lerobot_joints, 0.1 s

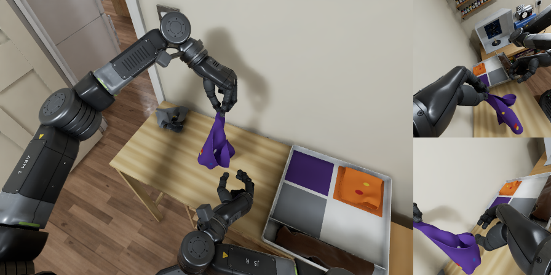R joints 62 23 -85 133 -12 -115 167, 443 -32 1051, 81 51 -29, 51 -86 -9, 20, tips 15 31 123, 23 67 125, 6 65 124, -10 40 65, -21 39 59. L joints 101 21 -76 51 127 -85 -42, 551 53 1168, -19 -17 -97, -16 98 -14, 0, tips 14 -41 125, 24 -50 126, 7 -48 125, -10 -43 56, -22 -41 51. Torso joints 312. Base. Camera 182 -123 1613, 50 31 -81, 47 -88 -5
{"right_j1.pos": 62.3, "right_j2.pos": 23.2, "right_j3.pos": -84.6, "right_j4.pos": 133.1, "right_j5.pos": -12.3, "right_j6.pos": -114.6, "right_j7.pos": 166.6, "right_grip.pos": 21, "right_thumb_x.pos": 15.4, "right_thumb_y.pos": 30.7, "right_thumb_z.pos": 123.3, "right_index_x.pos": 23.2, "right_index_y.pos": 66.6, "right_index_z.pos": 125.0, "right_middle_x.pos": 6.4, "right_middle_y.pos": 64.7, "right_middle_z.pos": 124.3, "right_ring_x.pos": -9.7, "right_ring_y.pos": 40.4, "right_ring_z.pos": 64.8, "right_little_x.pos": -21.3, "right_little_y.pos": 39.0, "right_little_z.pos": 58.8, "left_j1.pos": 100.6, "left_j2.pos": 20.7, "left_j3.pos": -76.1, "left_j4.pos": 51.3, "left_j5.pos": 126.7, "left_j6.pos": -84.9, "left_j7.pos": -41.6, "left_grip.pos": 0, "left_thumb_x.pos": 14.4, "left_thumb_y.pos": -41.2, "left_thumb_z.pos": 125.0, "left_index_x.pos": 24.1, "left_index_y.pos": -50.4, "left_index_z.pos": 125.8, "left_middle_x.pos": 7.2, "left_middle_y.pos": -47.8, "left_middle_z.pos": 125.0, "left_ring_x.pos": -9.9, "left_ring_y.pos": -42.9, "left_ring_z.pos": 55.8, "left_little_x.pos": -21.7, "left_little_y.pos": -41.4, "left_little_z.pos": 50.8, "t1.pos": 311.6, "forward.pos": 0.0, "left.pos": 0.0, "turn_left.pos": 0.0}

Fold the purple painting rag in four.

{"right_j1.pos": 57.8, "right_j2.pos": 20.6, "right_j3.pos": -86.2, "right_j4.pos": 129.6, "right_j5.pos": -24.8, "right_j6.pos": -115.3, "right_j7.pos": 162.3, "right_grip.pos": 19, "right_thumb_x.pos": 15.5, "right_thumb_y.pos": 30.3, "right_thumb_z.pos": 123.4, "right_index_x.pos": 23.2, "right_index_y.pos": 66.4, "right_index_z.pos": 125.0, "right_middle_x.pos": 6.4, "right_middle_y.pos": 64.3, "right_middle_z.pos": 124.1, "right_ring_x.pos": -9.7, "right_ring_y.pos": 39.9, "right_ring_z.pos": 65.6, "right_little_x.pos": -20.7, "right_little_y.pos": 39.1, "right_little_z.pos": 58.9, "left_j1.pos": 100.6, "left_j2.pos": 20.7, "left_j3.pos": -76.1, "left_j4.pos": 51.2, "left_j5.pos": 126.7, "left_j6.pos": -84.9, "left_j7.pos": -41.6, "left_grip.pos": 0, "left_thumb_x.pos": 16.2, "left_thumb_y.pos": -58.2, "left_thumb_z.pos": 118.7, "left_index_x.pos": 21.0, "left_index_y.pos": -40.8, "left_index_z.pos": 122.0, "left_middle_x.pos": 5.7, "left_middle_y.pos": -41.0, "left_middle_z.pos": 121.3, "left_ring_x.pos": -10.3, "left_ring_y.pos": -42.5, "left_ring_z.pos": 55.8, "left_little_x.pos": -21.2, "left_little_y.pos": -41.2, "left_little_z.pos": 50.9, "t1.pos": 311.3, "forward.pos": 0.0, "left.pos": 0.0, "turn_left.pos": 0.0}
